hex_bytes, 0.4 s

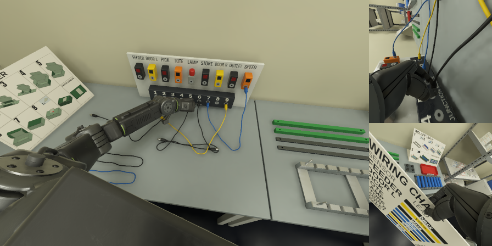R 759 260 -139, -16 98 -10, 80 19 56, 0, tips 12 33 104, 17 43 105, 3 43 104, -11 41 102, -23 41 92. L 22 624 547, 10 68 73, -99 0 14, 4, tips 13 -26 104, 14 -49 105, 6 -37 55, -8 -35 48, -18 -34 44. Base. Head 23 54. Camera 1532, 0 81 58, 100 0 0

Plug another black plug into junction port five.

800800800800800800FFF8008008008008008008008008008008008008008008007B97ED855800800800FFF800800800800800800800800800800800800800800800800800800800800
